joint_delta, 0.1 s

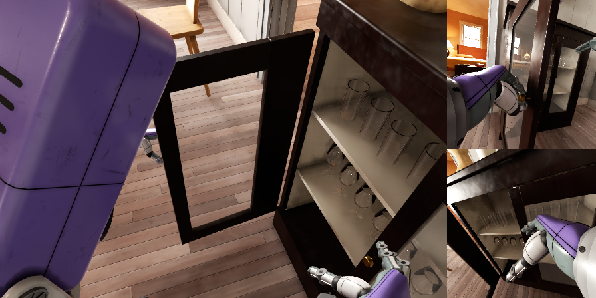R joints 83 35 -24 128 -129 74 -107, 565 -38 827, 11 76 -64, 99 -5 11, 96, tips 15 -12 123, 21 106 124, 4 106 125, -13 107 122. L joints 37 97 -74 84 54 78 61, 347 453 603, 36 -73 -57, -88 -7 -47, 13, tips 14 -33 123, 22 -61 125, 3 -62 126, -12 -58 122. Torso joints 155. Camera 317 -173 1314, 20 64 -74, 95 -31 -1

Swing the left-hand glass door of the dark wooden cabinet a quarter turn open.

R500500500500500500500500 L504477518420459525557487t506473488i498515494m501512494r500500500
